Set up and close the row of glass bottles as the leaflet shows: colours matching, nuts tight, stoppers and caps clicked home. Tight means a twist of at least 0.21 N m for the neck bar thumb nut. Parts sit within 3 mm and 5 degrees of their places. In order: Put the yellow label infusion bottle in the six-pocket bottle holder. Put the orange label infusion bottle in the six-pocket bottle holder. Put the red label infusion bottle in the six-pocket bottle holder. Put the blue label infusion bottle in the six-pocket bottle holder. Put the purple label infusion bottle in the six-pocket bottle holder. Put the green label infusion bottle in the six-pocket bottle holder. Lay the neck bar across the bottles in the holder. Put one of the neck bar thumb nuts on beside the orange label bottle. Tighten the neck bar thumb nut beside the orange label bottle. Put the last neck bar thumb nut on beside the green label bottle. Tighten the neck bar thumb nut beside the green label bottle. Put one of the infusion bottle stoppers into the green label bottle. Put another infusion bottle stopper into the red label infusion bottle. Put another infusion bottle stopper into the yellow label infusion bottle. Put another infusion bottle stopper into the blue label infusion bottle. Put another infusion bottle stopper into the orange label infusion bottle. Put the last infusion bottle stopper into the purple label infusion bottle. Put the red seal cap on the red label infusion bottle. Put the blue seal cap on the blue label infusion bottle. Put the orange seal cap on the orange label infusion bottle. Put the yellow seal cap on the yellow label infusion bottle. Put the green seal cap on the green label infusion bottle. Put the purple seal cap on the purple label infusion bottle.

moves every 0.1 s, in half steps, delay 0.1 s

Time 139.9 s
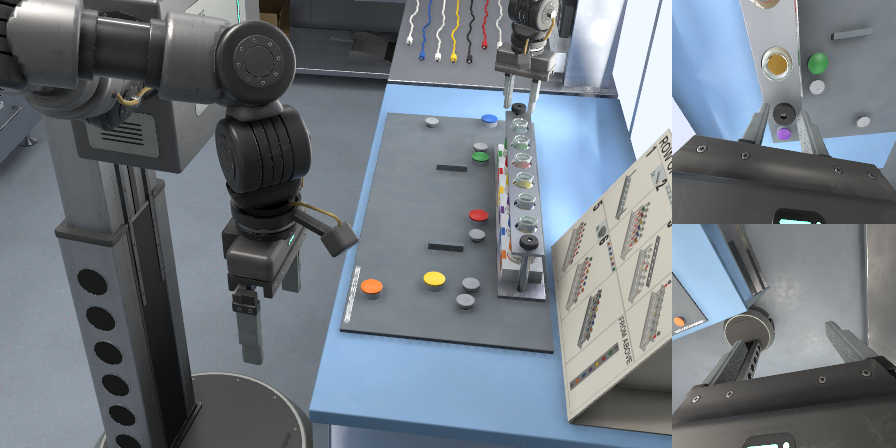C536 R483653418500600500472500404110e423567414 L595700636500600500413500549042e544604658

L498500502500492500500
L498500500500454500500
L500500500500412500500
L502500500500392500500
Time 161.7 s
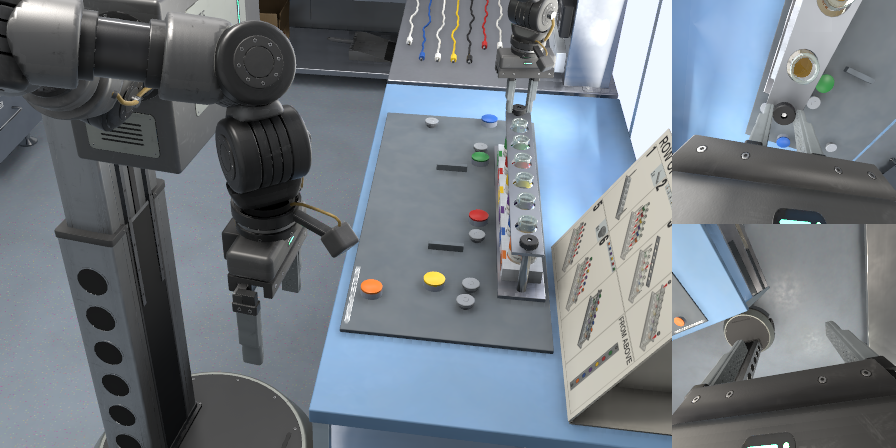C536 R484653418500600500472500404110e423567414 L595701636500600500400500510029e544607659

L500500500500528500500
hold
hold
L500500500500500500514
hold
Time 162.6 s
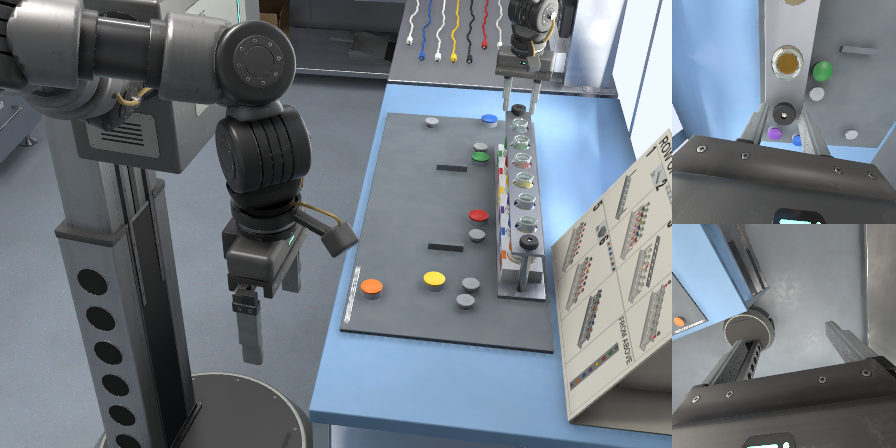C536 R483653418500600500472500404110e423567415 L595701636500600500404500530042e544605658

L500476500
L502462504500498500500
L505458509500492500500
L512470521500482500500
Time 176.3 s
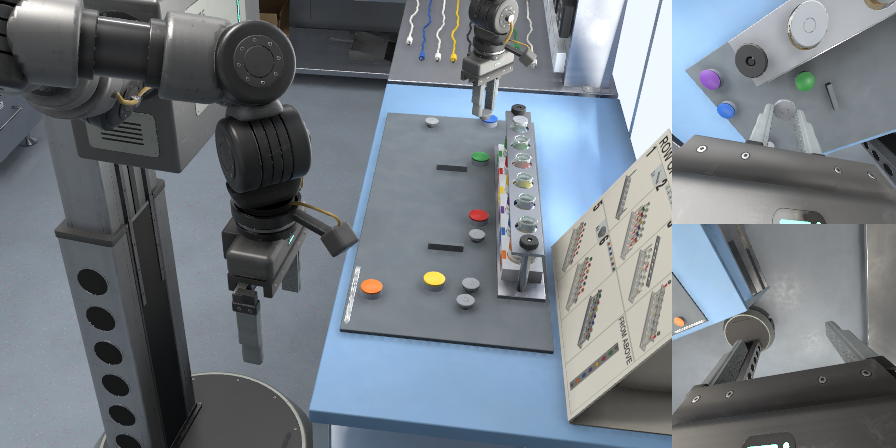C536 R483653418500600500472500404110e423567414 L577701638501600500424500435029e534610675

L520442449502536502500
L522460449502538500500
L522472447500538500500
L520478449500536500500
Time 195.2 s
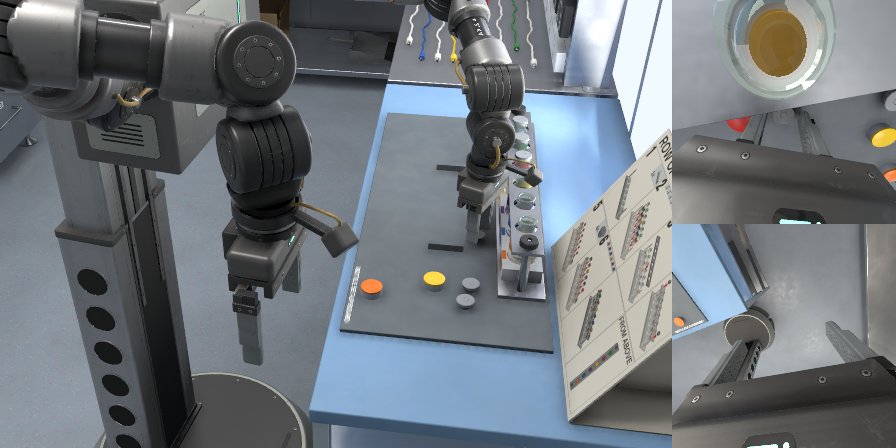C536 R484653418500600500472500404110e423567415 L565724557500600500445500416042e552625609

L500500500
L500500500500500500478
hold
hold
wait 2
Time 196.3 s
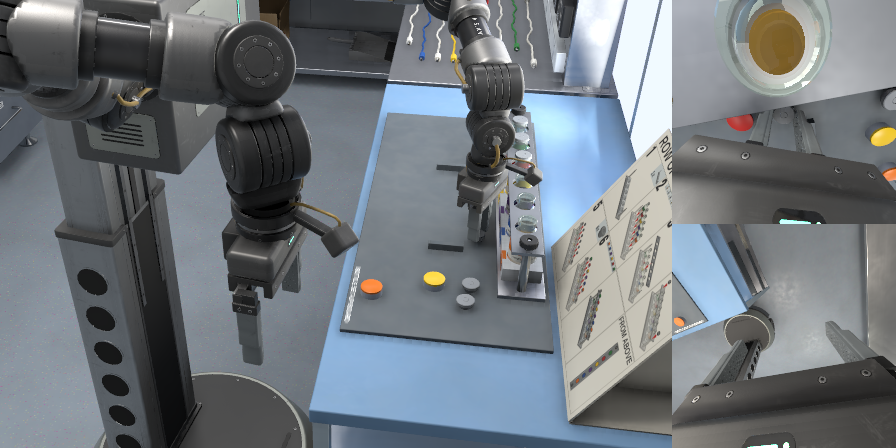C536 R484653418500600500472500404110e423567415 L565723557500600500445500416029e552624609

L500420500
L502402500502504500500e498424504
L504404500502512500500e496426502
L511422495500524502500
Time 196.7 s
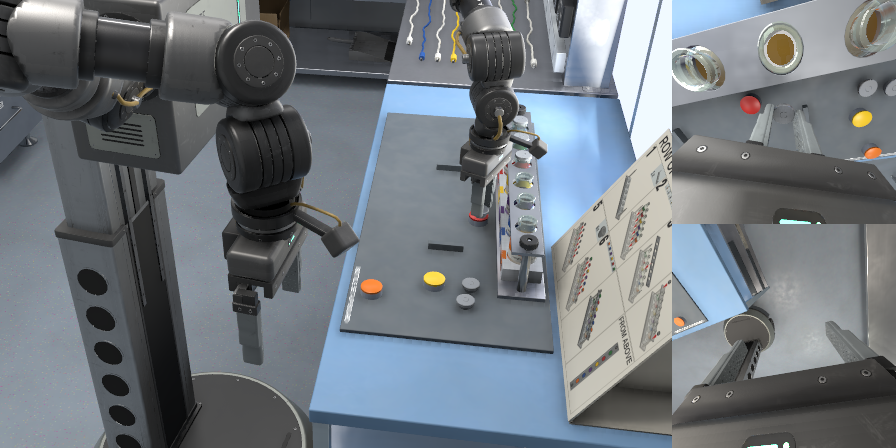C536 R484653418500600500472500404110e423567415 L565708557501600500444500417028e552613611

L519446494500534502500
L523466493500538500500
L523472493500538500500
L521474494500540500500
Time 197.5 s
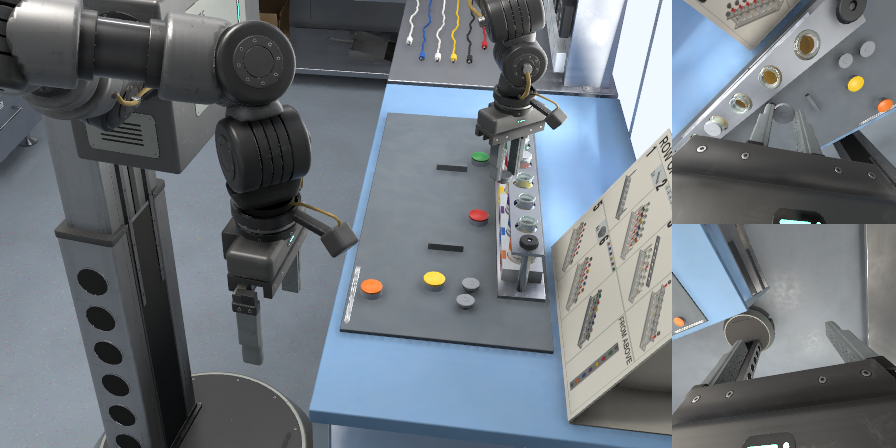C536 R483653418500600500472500404110e423567415 L573690554500600500411500454028e550599607

L523486493500538500500
L521490494500538500500
L519492494500536500500
L517496494500532500500
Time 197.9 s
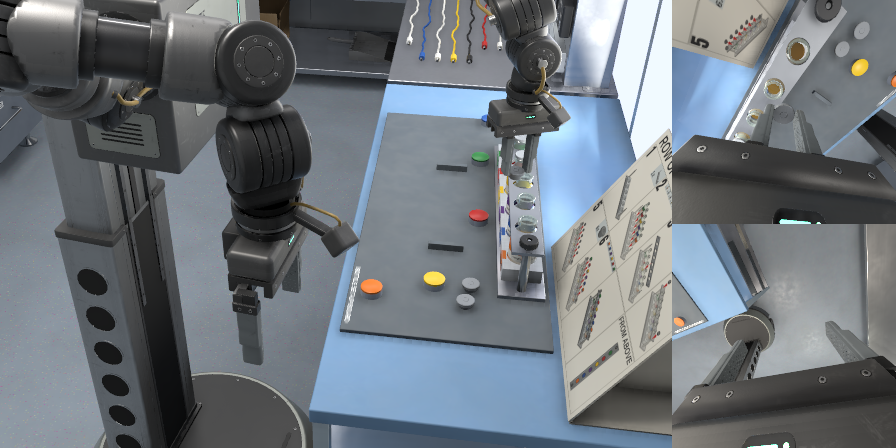C536 R484653418500600500472500404110e423567415 L578687553500600500402500482028e549596603

L515498494500528498500
L514502496500524498500
L512506499500522500500
L510518497500518500500
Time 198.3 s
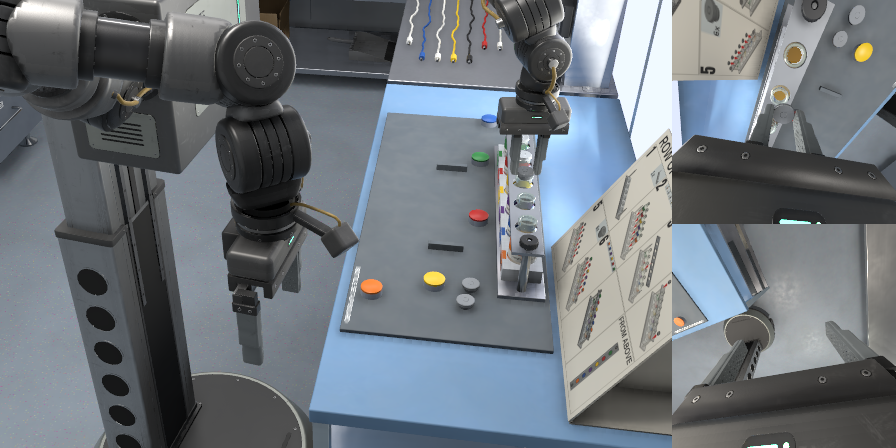C536 R483653418500600500472500404110e423567415 L581687552500600500400500503028e548595600

L508526497500514500500
L504524500
L502516500500502500500
L500510500
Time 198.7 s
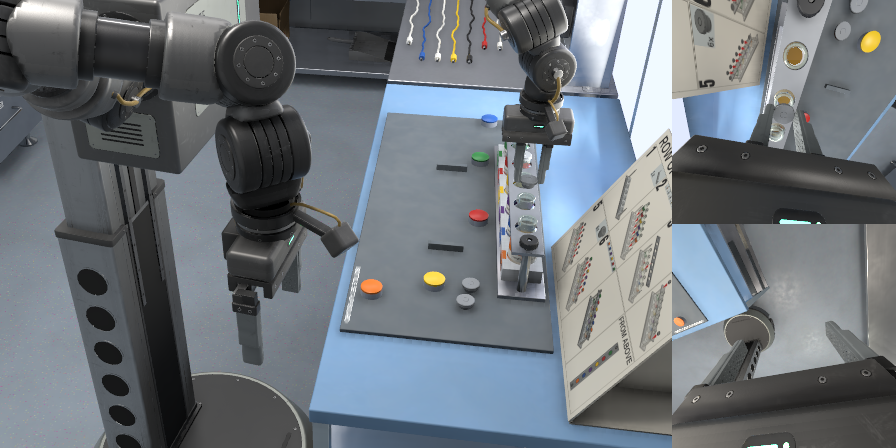C536 R484653418500600500472500404110e423567415 L583691551500600500401500514028e548598598

hold
hold
L500500500
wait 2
L498510502
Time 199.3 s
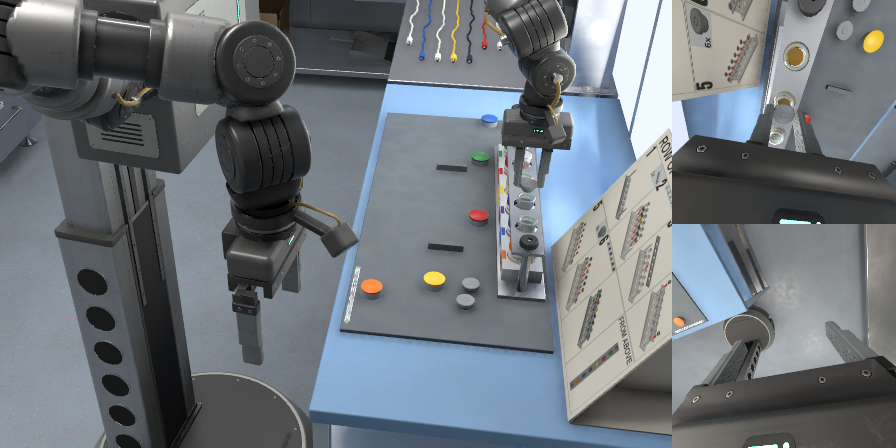C536 R483653418500600500472500404110e423567415 L583693551500600500401500514028e548599598

L498518502
L500518500
L500512500
L500510500
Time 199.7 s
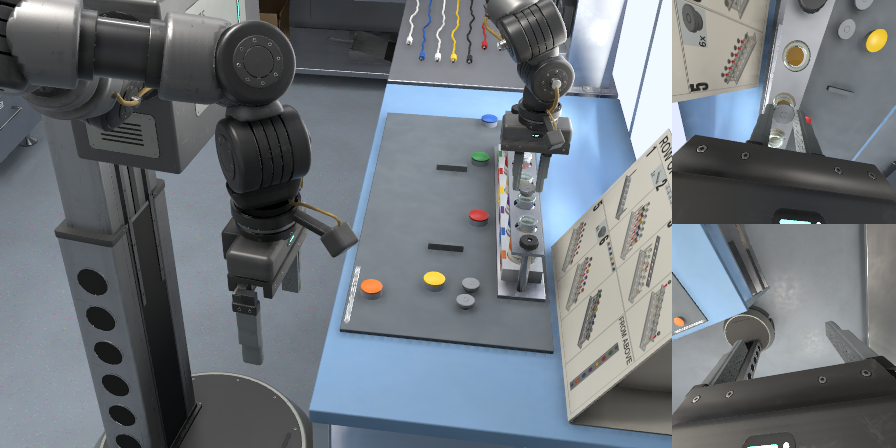C536 R483653418500600500472500404110e423567415 L583695551500600500401500514028e549601597

L500510500
L500510500
L500512500
L500514500
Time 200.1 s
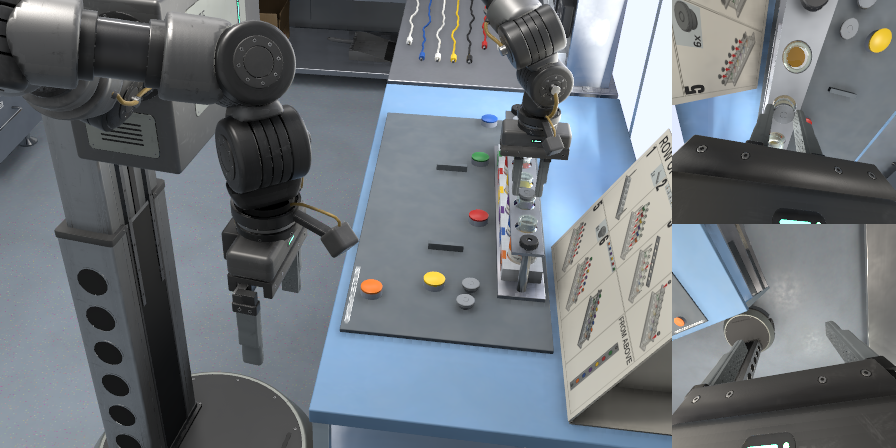C536 R483653418500600500472500404110e423567415 L583698551500600500401500514028e549603597

L500514502
L500512502
hold
L500506502
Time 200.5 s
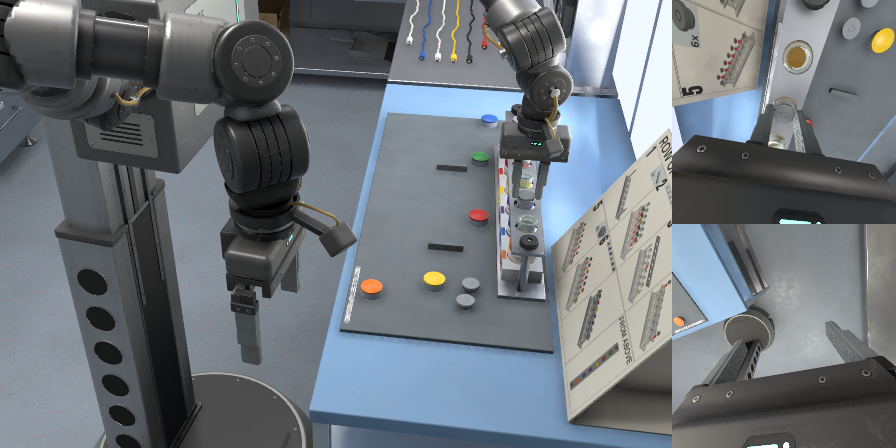C536 R483653418500600500472500404110e423567414 L583699551500600500401500514028e549604597

L500500502
L500496502
L498494500
L498492500
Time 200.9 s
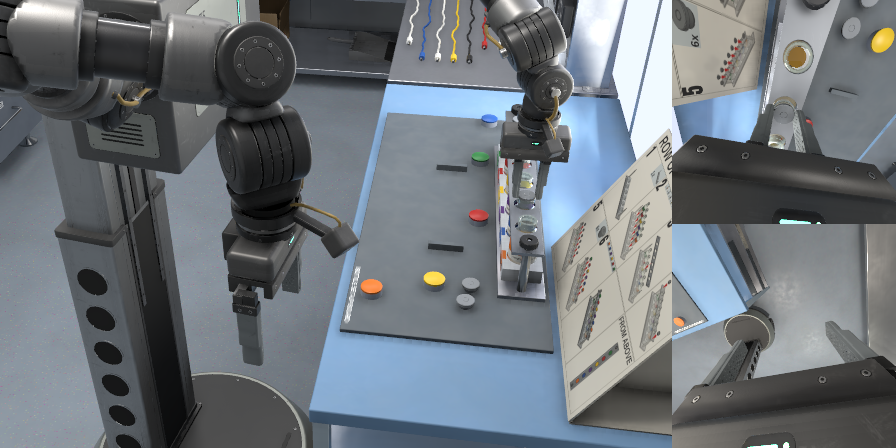C536 R484653418500600500472500404110e423567415 L583699551500600500401500514028e549603597

hold
hold
hold
L500504500
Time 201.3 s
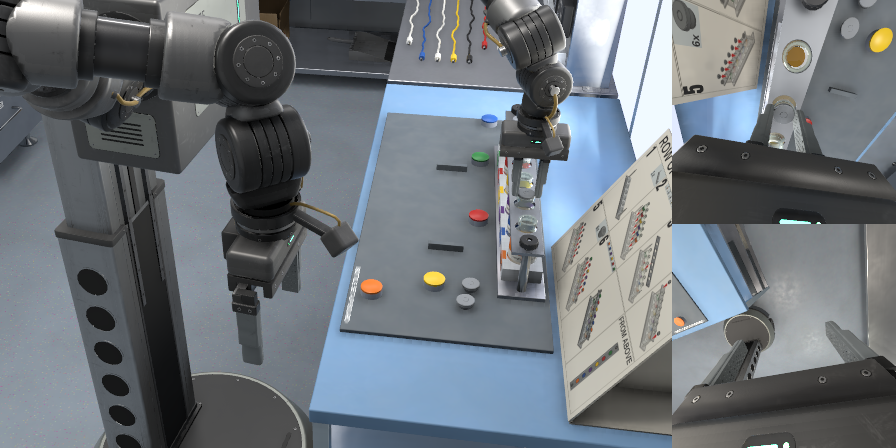C536 R483653418500600500472500404110e423567415 L583698551500600500401500514028e549603597

L500506500
L500504500
L500502500
hold
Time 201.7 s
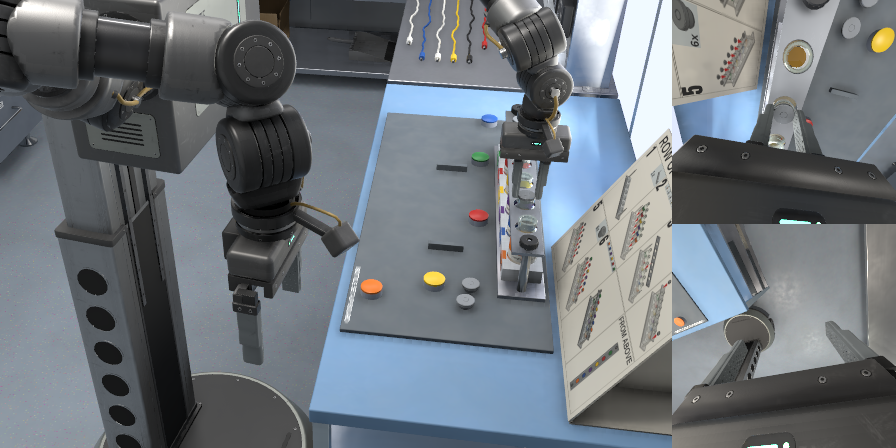C536 R484653418500600500472500404110e423567415 L583699551500600500401500514028e549603597

hold
L500502500500500500514
hold
hold
hold
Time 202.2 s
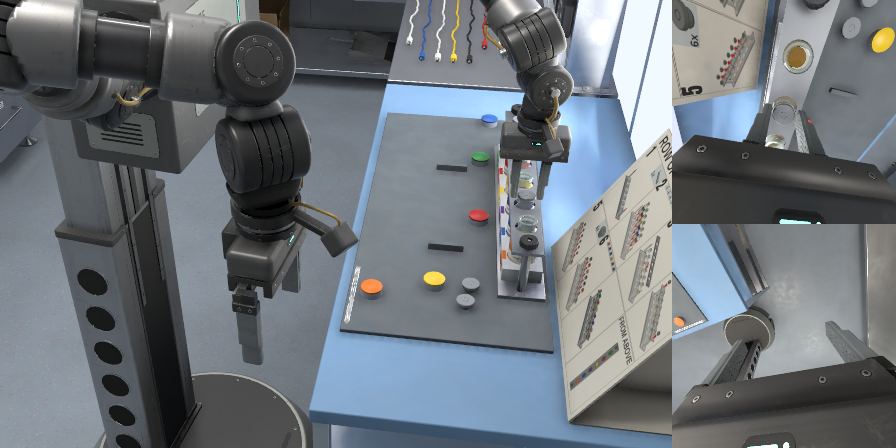C536 R483653418500600500472500404110e423567415 L583699551500600500401500514041e549603597

L498494500
L498482500
L491470489
L479462470
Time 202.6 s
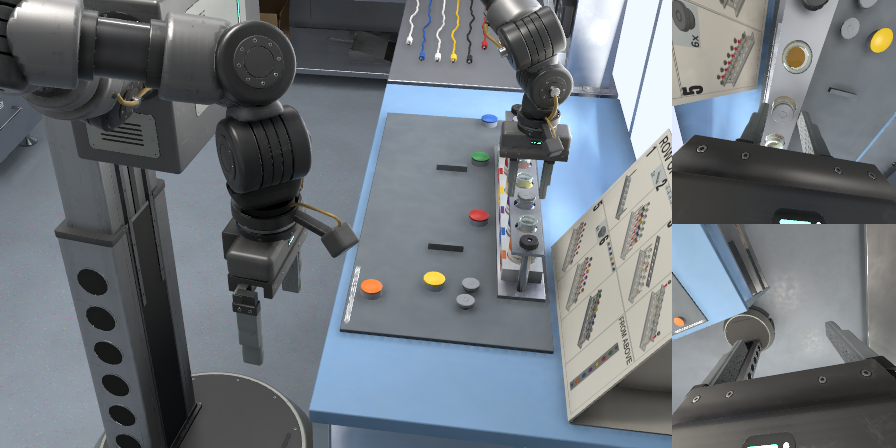C536 R484653418500600500472500404110e423567415 L583697551500600500401500514042e549602597

L462464446
L447476425
L440492416
L438506416
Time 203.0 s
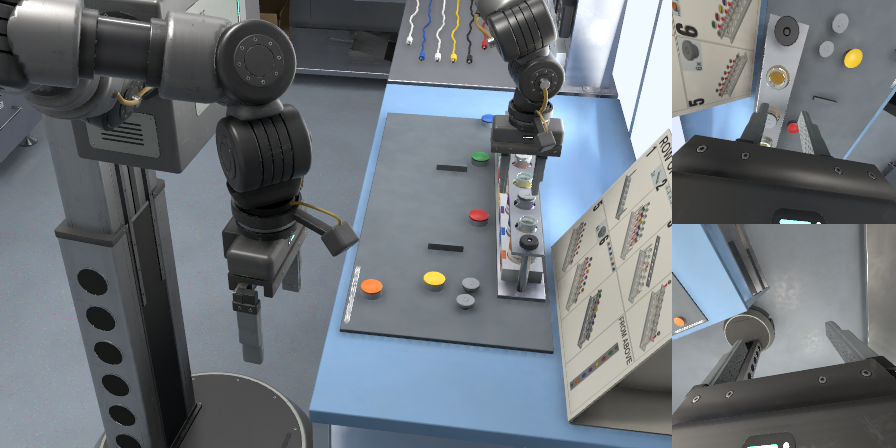C536 R484652418500600500472500404110e423567415 L577691543500600500401500514042e546598591

L440518416
L443528420
L443542424
L448558429
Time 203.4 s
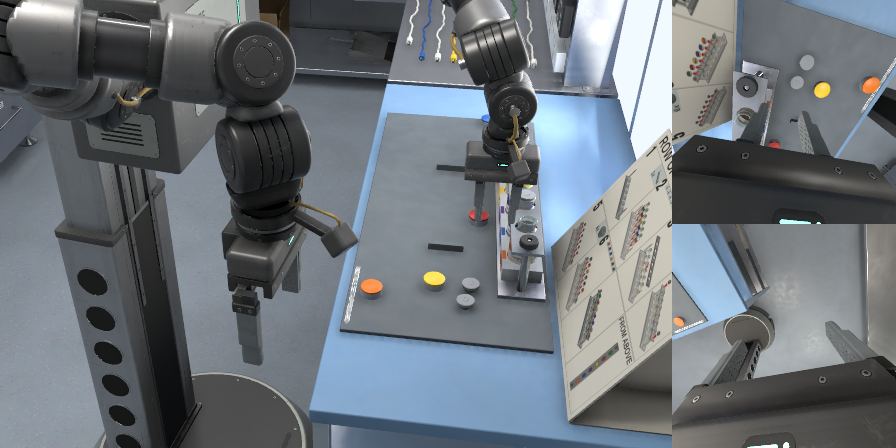C536 R483653418500600500472500404110e423567415 L564693525500600500401500514042e541602577

L462572446
L476582466
L488580485
L497562494
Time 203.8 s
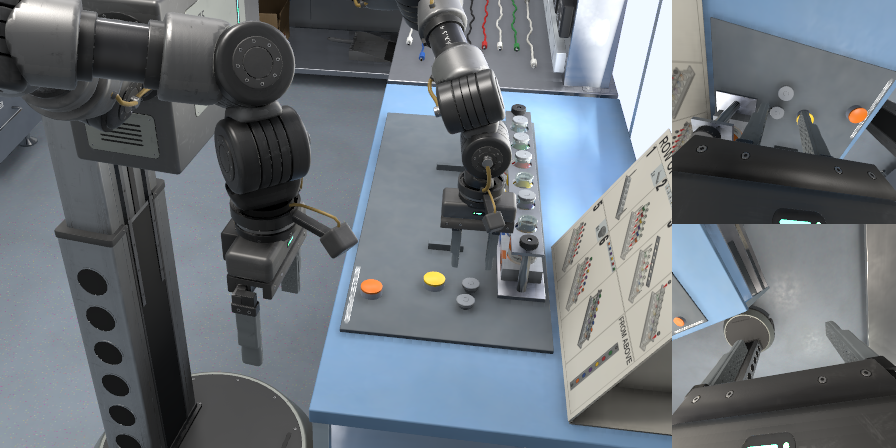C536 R483653417500600500472500404110e423567415 L554709511500600500401500514042e535614564

L500542500
L500526502e498526502
L500512500
L500506500
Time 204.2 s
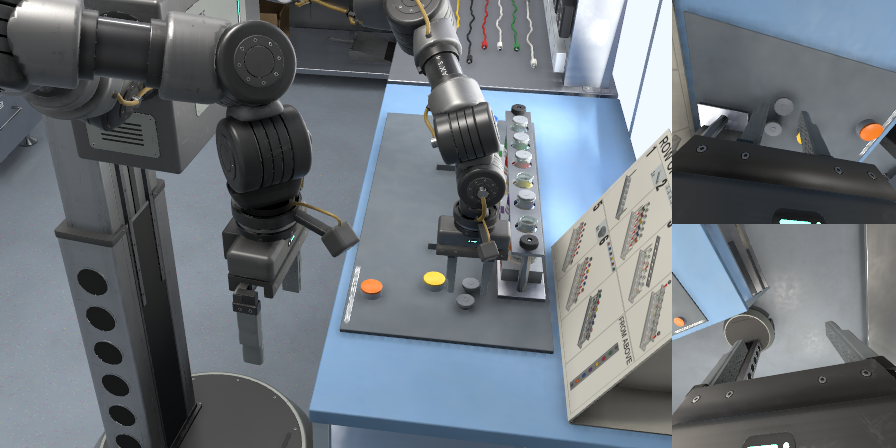C536 R484653418500600500472500404110e423567415 L554719511500600500401500514042e533622562

hold
hold
L500500502
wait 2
L500508500
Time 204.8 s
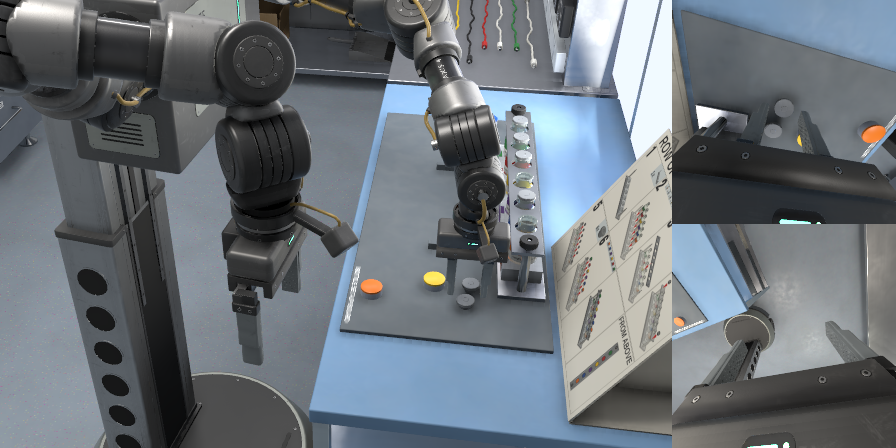C536 R483653418500600500472500404110e423567415 L554720511500600500401500514042e533623562

L500516500
L500520502
L500520502
L500512502
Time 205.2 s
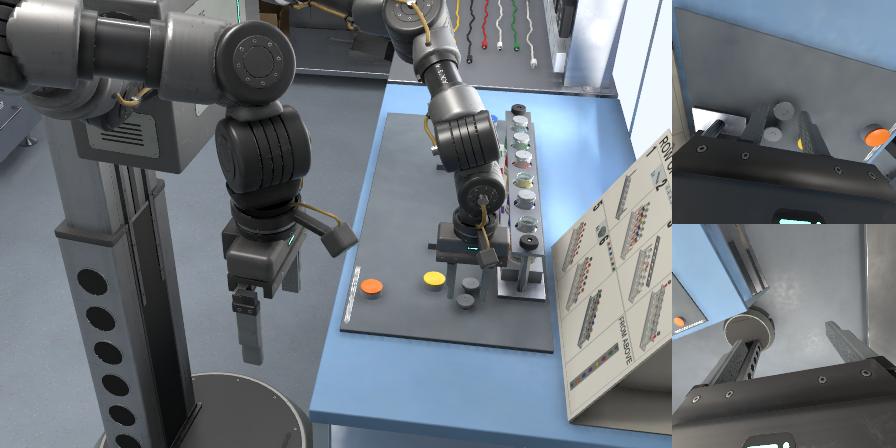C536 R483653418500600500472500404110e423567415 L554722511500600500401500514042e533625562

L500504500
hold
hold
L500500500500500500478
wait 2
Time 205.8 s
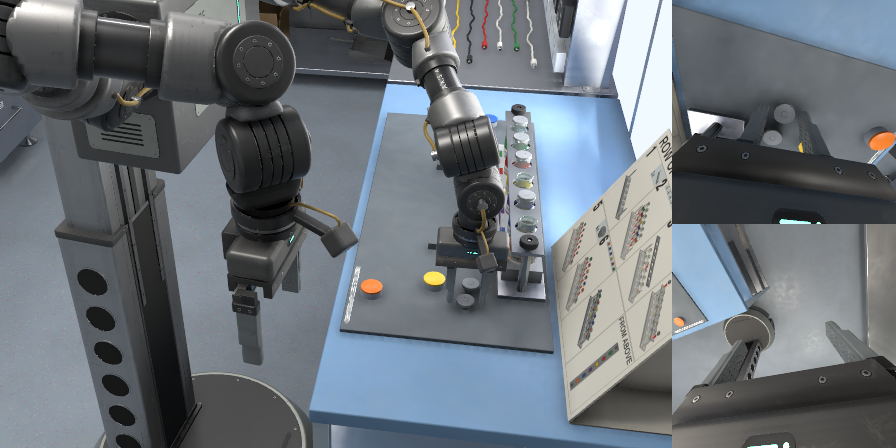C536 R483653418500600500472500404110e423567415 L554724511500600500401500514042e532626562

hold
hold
hold
L498498500
L498488502
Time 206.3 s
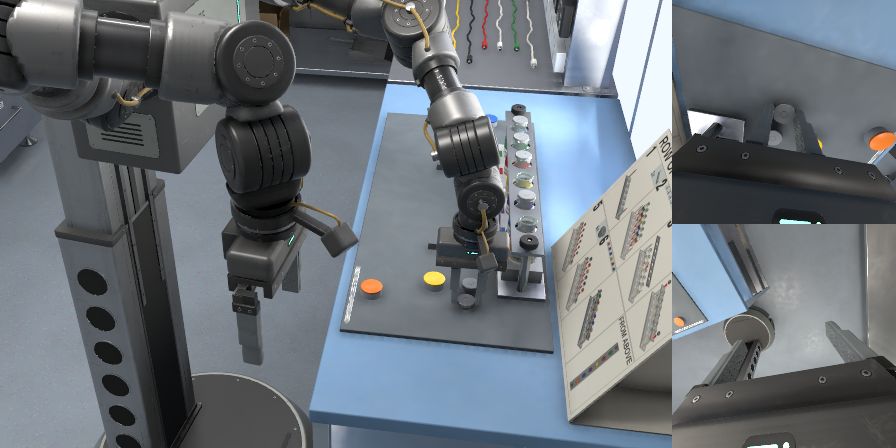C536 R483653418500600500472500404110e423567415 L554724511500600500401500514029e532626562

L500472502
L502448502
L502426502
L509410509
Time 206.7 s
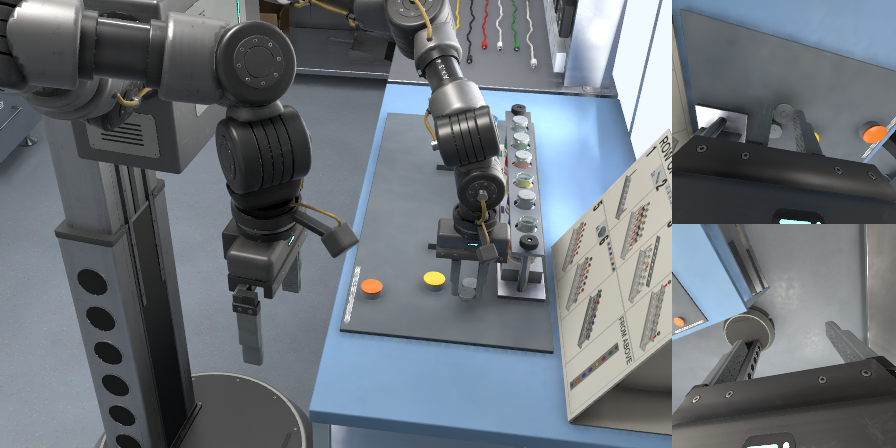C536 R484653418500600500472500404110e423567415 L554718511500600500401500514029e534622563

L518404518
L536410534
L552424547
L567438557
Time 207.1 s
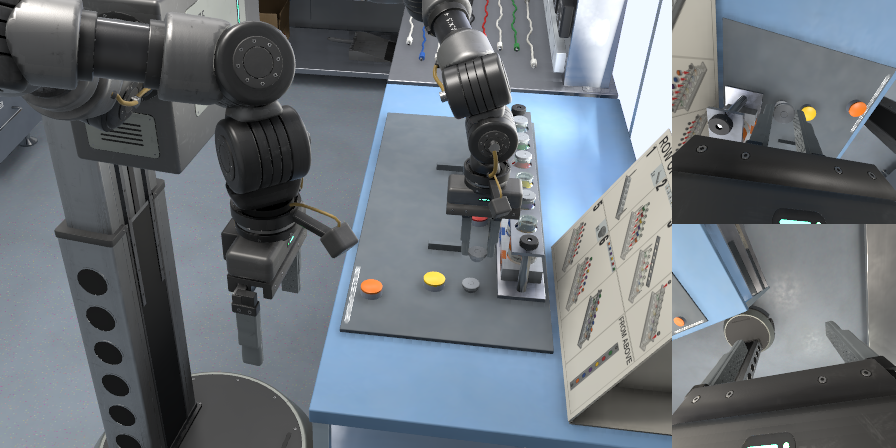C536 R483653417500600500472500404110e423567415 L558699514501600500401501514029e537607569

L571450562
L574466566
L571482562
L554508546
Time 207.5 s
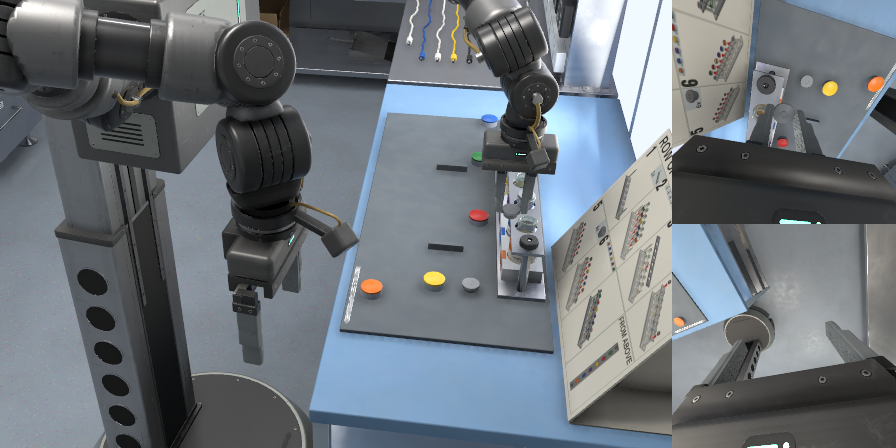C536 R484653418500600500472500404110e423567415 L571688525500600500401500514029e541600578

L531526527
L513528511
L504518504
L500508500
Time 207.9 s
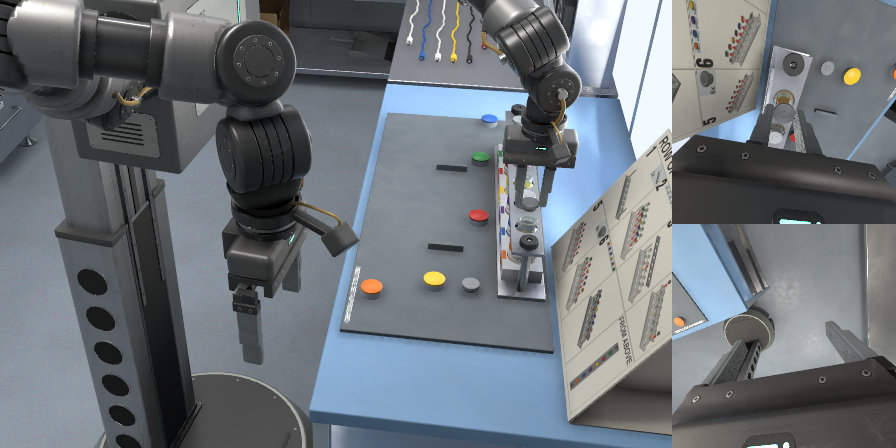C536 R484653418500600500472500404110e423567415 L581691534500600500401500514029e543603580

hold
hold
L500502500
hold
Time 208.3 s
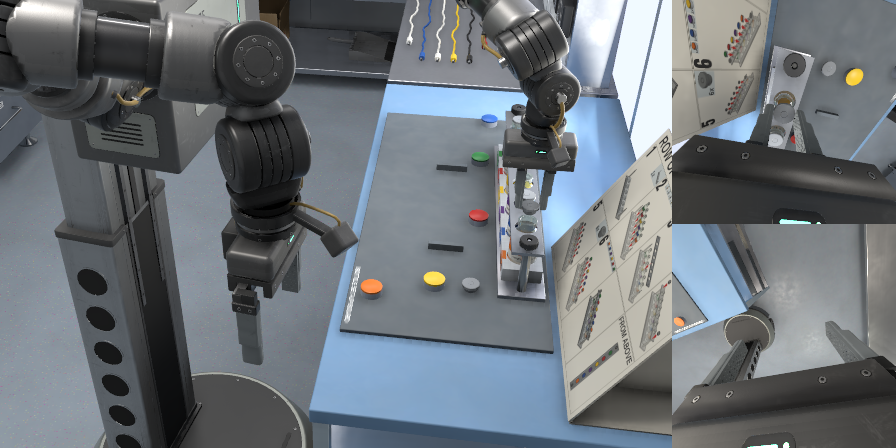C536 R483653418500600500472500404110e423567415 L581692534500600500401500514029e543603580

hold
L498508500
L498514500
L500516502
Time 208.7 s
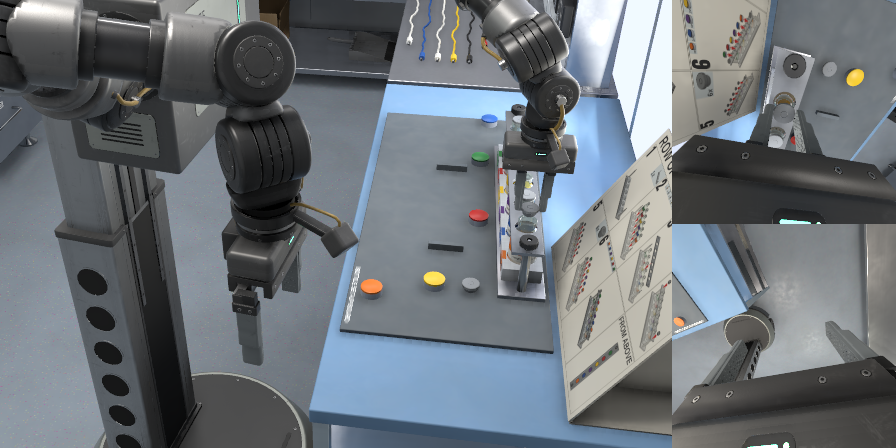C536 R483653418500600500472500404110e423567415 L581694534500600500401500514029e543604580

L502512500
L500510500
L500510500
L500510500
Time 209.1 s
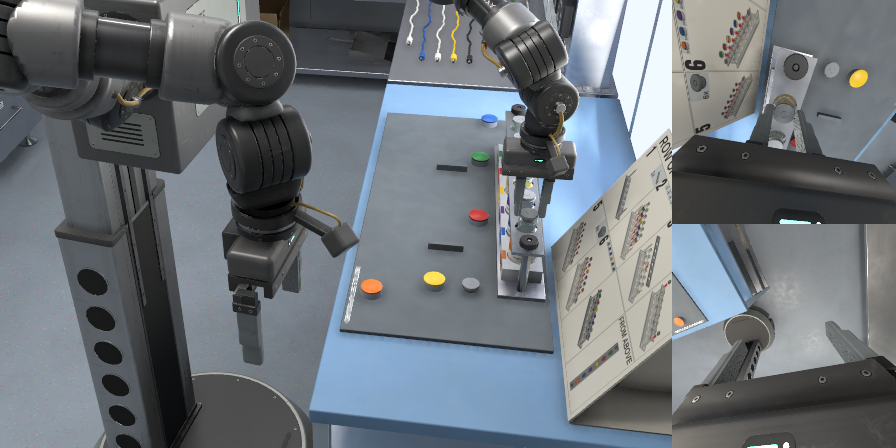C536 R484653418500600500472500404110e423567415 L581697534500600500401500514029e543606580

L500512500
L500514500
L500514500
hold
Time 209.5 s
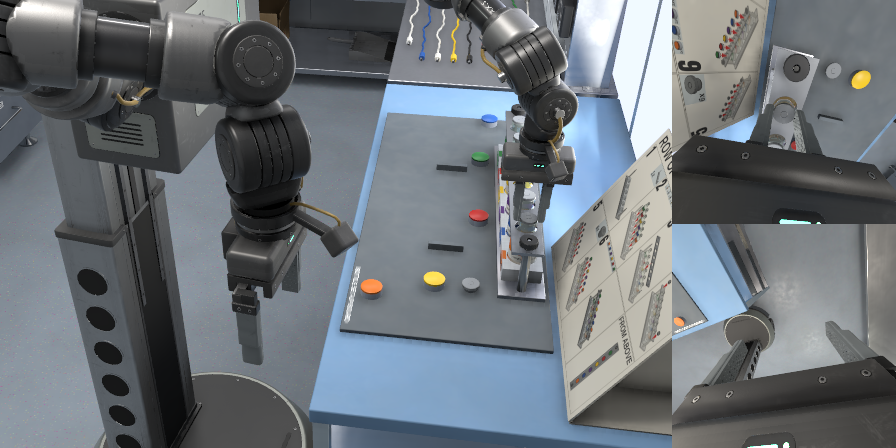C536 R483653418500600500472500404110e423567415 L581699534500600500401500514029e543608580

hold
L500504500
L500498500
L500494500
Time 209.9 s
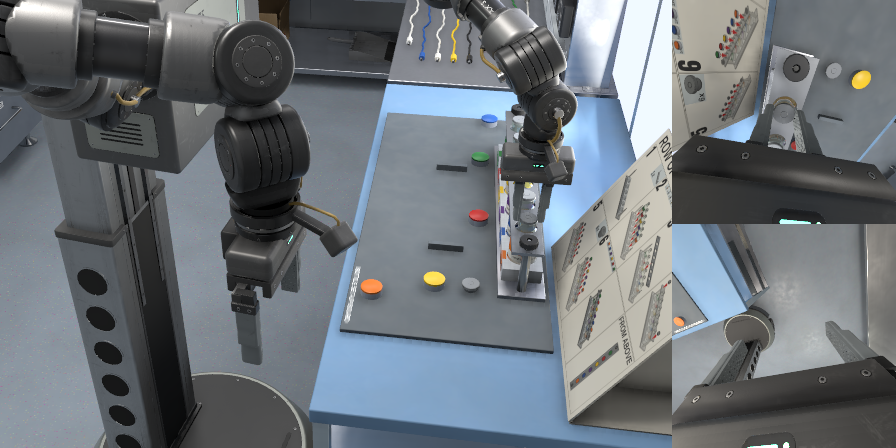C536 R483653418500600500472500404110e423567414 L581699534500600500401500514029e543608580

L500492502
hold
hold
hold
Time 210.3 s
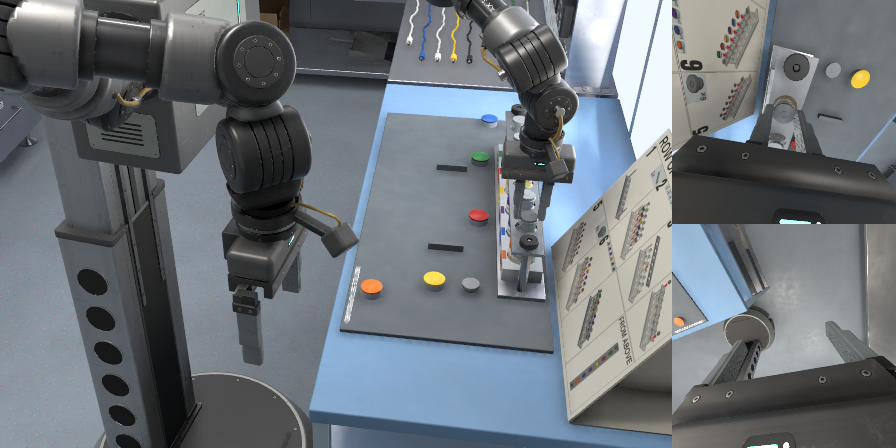C536 R483653418500600500472500404110e423567415 L581698534500600500401500514029e543607580

L500498500
hold
L500502500
L500506500
hold
